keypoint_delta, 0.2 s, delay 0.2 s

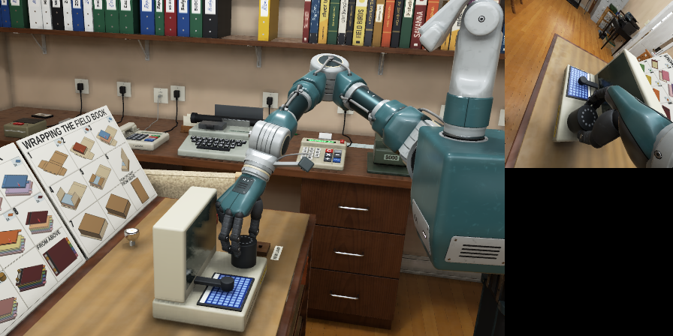R -3 481 960, 0 100 0, -58 0 -81, 44, tips 14 16 125, 24 76 125, 6 74 125, -10 42 56, -22 41 51. Camera 579, 1 31 95, 100 -3 0

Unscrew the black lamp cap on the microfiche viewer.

R500499497474500515527500484t499499500i500502500m500502501r501500500l500500500
